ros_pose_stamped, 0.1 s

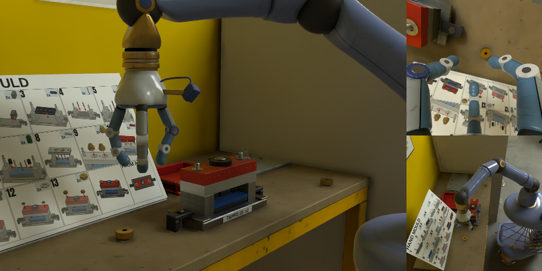R 465 376 130, 0 0 -100, 12 99 0, 51, tips 0 -35 147, 28 16 146, -28 16 146. Base. Camera -137 834 295, 70 -70 -16, -71 -71 1
pose: {position: {x: 0.4653, y: 0.3765, z: 0.1302}, orientation: {x: -0.061, y: -0.998, z: 0.000, w: 0.002}}
gripper: {position: 0.0507}
thumb: {thumb_x: 0.0000, thumb_y: -0.0346, thumb_z: 0.1467}
index: {index_x: 0.0284, index_y: 0.0163, index_z: 0.1464}
middle: {middle_x: -0.0284, middle_y: 0.0162, middle_z: 0.1464}
base: {forward: 0.0000, left: 0.0000, turn_left: 0.000}

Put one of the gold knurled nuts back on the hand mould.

pose: {position: {x: 0.4669, y: 0.4055, z: 0.0892}, orientation: {x: 0.053, y: -0.999, z: -0.005, w: -0.002}}
gripper: {position: 0.0185}
thumb: {thumb_x: 0.0000, thumb_y: -0.0262, thumb_z: 0.1441}
index: {index_x: 0.0160, index_y: 0.0091, index_z: 0.1418}
middle: {middle_x: -0.0161, middle_y: 0.0090, middle_z: 0.1418}
base: {forward: 0.0000, left: 0.0001, turn_left: 0.000}
